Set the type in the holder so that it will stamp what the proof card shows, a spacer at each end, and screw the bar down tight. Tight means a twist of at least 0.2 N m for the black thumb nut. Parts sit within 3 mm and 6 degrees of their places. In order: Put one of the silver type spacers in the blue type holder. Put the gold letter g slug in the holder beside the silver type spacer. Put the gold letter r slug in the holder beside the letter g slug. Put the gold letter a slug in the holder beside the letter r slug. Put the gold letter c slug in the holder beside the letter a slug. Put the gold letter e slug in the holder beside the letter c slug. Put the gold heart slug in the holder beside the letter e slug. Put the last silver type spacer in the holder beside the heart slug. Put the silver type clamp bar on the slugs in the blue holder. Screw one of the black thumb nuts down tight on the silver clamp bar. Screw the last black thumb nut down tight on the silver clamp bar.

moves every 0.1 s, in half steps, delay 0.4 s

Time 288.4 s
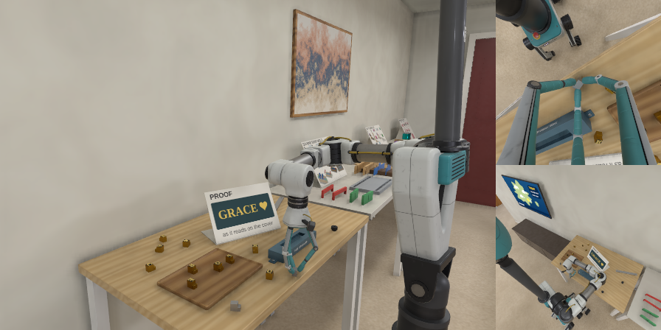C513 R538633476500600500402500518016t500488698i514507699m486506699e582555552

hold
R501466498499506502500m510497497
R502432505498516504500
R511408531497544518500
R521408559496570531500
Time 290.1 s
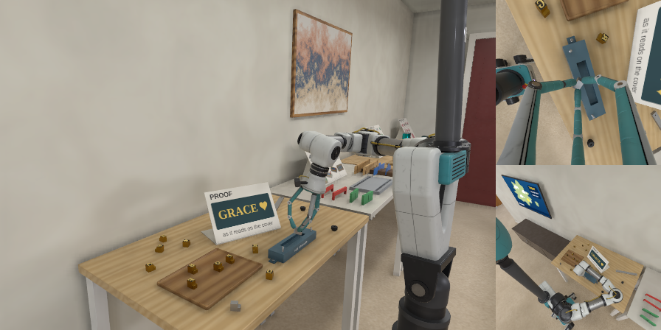C513 R546615514476597508501493600015t500489698i514507699m486506699e620550574

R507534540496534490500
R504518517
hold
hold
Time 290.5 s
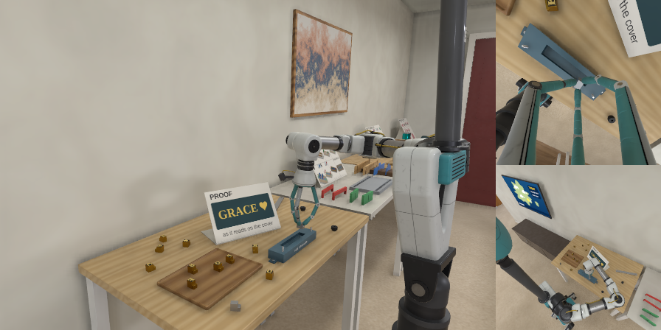C513 R550618532497600501552500585015t500489698i514507699m486506699e627552576

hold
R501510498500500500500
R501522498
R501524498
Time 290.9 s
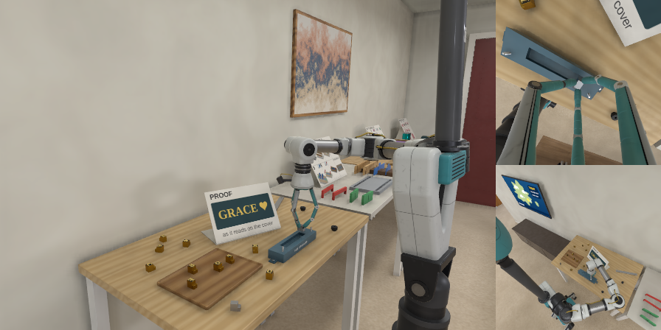C513 R551622535500600500561500579015t500489698i514507699m486506699e629555576

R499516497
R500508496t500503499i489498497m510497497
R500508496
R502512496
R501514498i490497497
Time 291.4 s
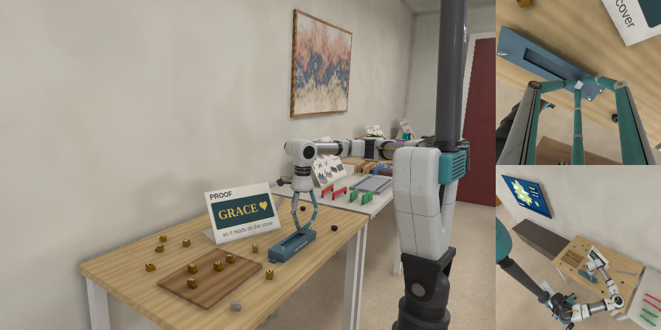C513 R551625536500600500561500579015t500489698i514507699m486506699e629556576

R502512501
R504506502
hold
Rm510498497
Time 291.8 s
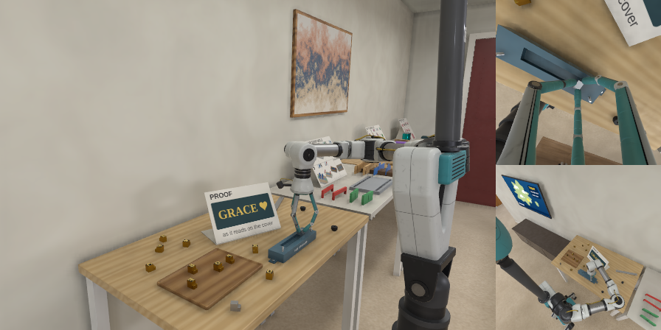C513 R551627535500600500561500579015t500489698i514507699m486506699e629557576

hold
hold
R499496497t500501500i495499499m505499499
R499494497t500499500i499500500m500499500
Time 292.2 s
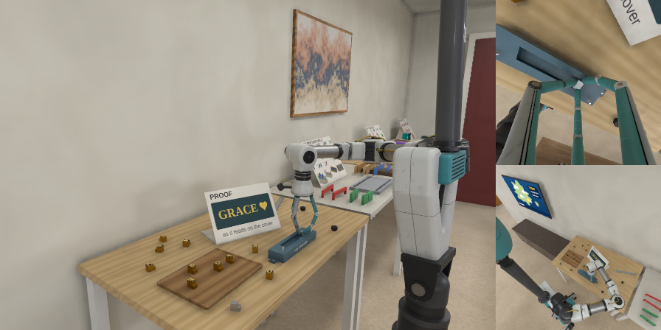C513 R551628536500600500561500579015t500489698i514507699m486506699e630558576

Ri501500500m499500500
R501494498t500498500i501501500m499501500
R501490498t500498500i502501500m499502500
R501486498t500497500i502502500m498502500
R500476496t500491501i505504500m494504500
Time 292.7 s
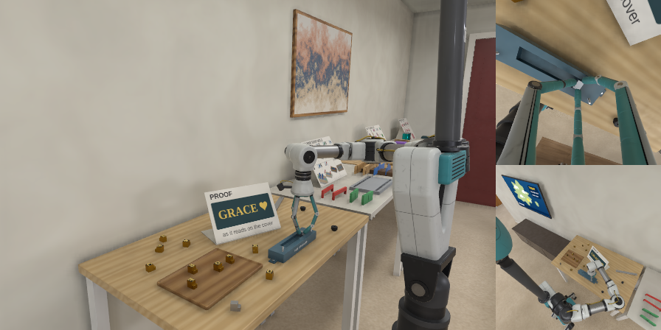C513 R551628536500600500561500579016t500489699i514508700m486507699e630558576

R500472496t500491501i504503500m496503500
R500476496
Rt500497500
R501494498m500501500
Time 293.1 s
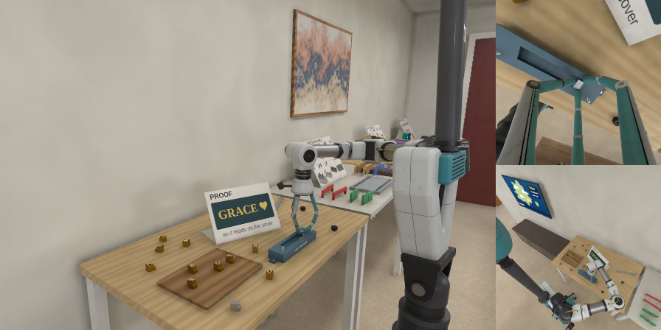C513 R551627536500600500561500579021t500486698i517509700m484508700e630557576

hold
hold
hold
R491474479502486505500
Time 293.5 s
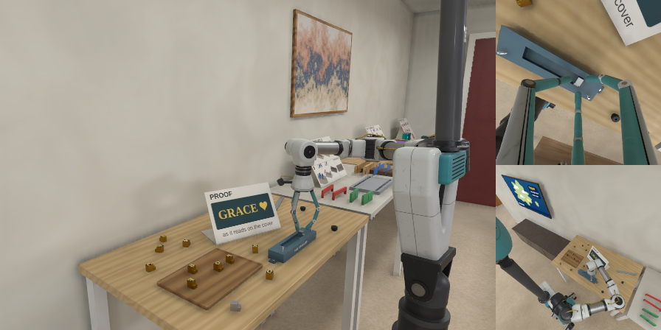C513 R551624536500600500561500579034t500477699i521512700m480511700e630556576

R483452458506470511500
R469446422514446523500
R459460394521426533500
R451478378526410537500
R448488375527402535500
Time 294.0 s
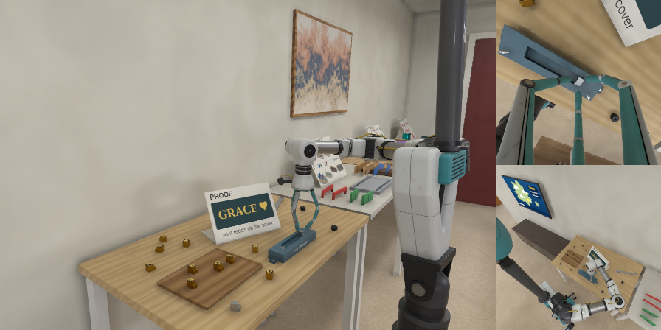C513 R551622535498600501558500582035t500476699i521512700m480512700e630555576

R446494378525396523500e428486475
R445496380524394510500
R443498381523392501500
R441500381523392492500
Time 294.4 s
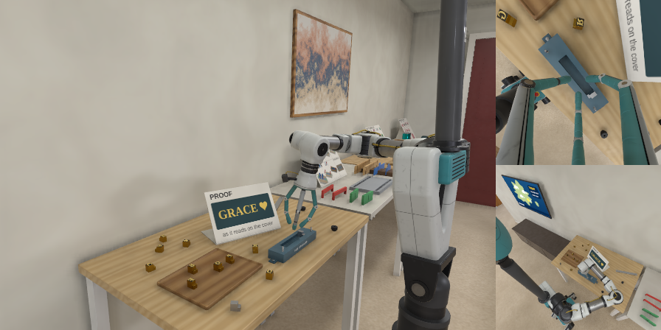C513 R542616519479597508519496598035t500476699i521512700m480512700e622552575

R438502382519394480500
R434508382516398467500
R432526386513406458500
R437546394509414456500
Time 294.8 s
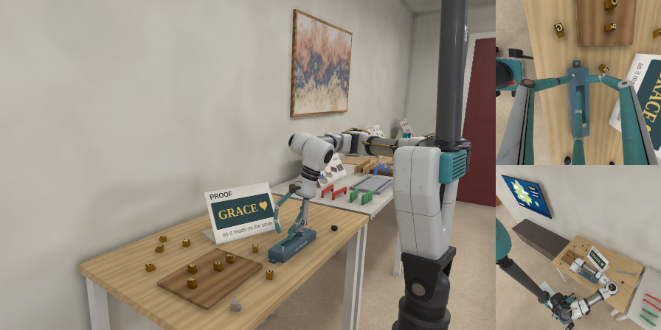C513 R532615499469595505459482590035t500476699i521512700m480512700e607549569

R455564421506432466500
R475570451503452477500
R490552477500472489500
hold
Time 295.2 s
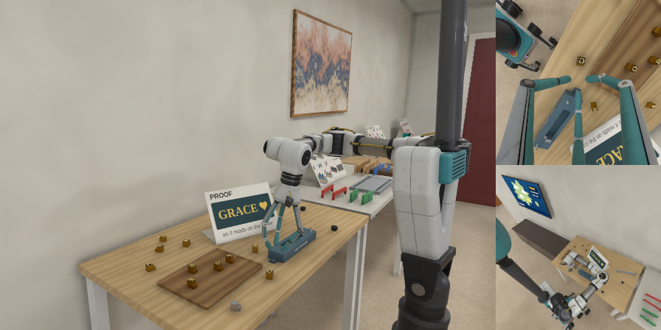C513 R522618480486599500414488550035t500476699i521512700m480512700e585546555

hold
hold
hold
R503508499500502500500
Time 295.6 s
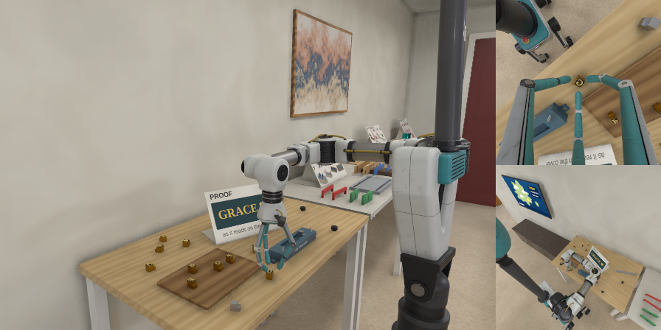C513 R518628471500600500403500525035t500476699i521512700m480512700e573552542

R503516499500504500500
R504522500502506501500
R504522500502508501500
R503516499
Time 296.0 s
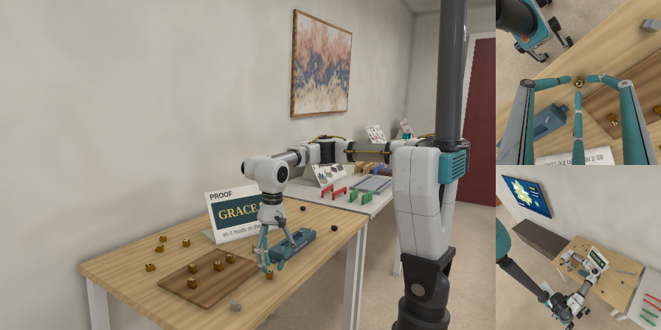C513 R518629471500600500403500524035t500476699i521512700m480512700e573552542

hold
hold
Rt500502500i497499500m502498500
Rt500508500i492496500m507495500
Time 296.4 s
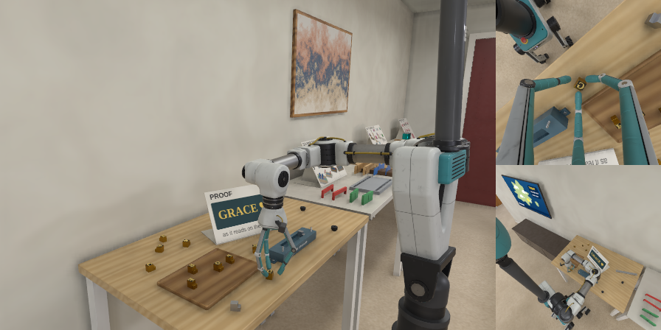C513 R519633471500600500404500528035t500476699i521512700m480512700e573554542

Rt500501500i498499500m502499500
Rt500505499i493496498m507496498
Rt500507498i491494497m509495497
Rm509495497
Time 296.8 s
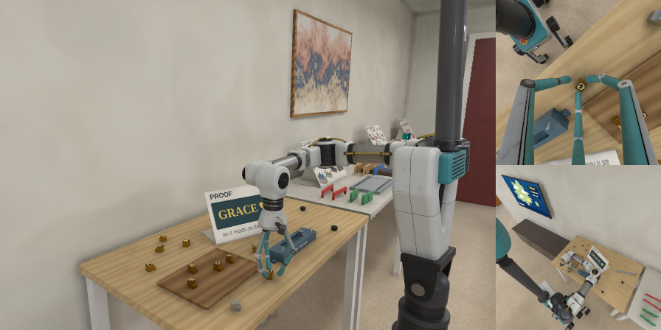C513 R519633472500600500404500528032t500478699i519511700m481511700e573555542

hold
hold
hold
hold
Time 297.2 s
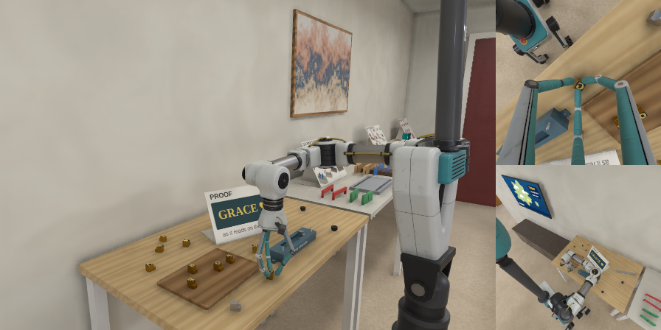C513 R519633472500600500404500528017t500486698i514506699m486506699e573555542

R503464499499504502500
R506432507498514506500
R519406532496538520500
R538408561494562534500
R553428587490584546500
R562454601487596547500
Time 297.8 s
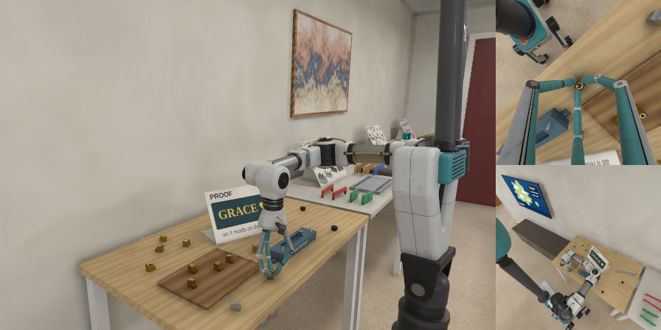C513 R519633472500600500404500529016t500487698i514505699m486506699e573554542

R563476606483602536500
R558488606480606522500i492499498
R554496605475608509500
R552498606474610500500
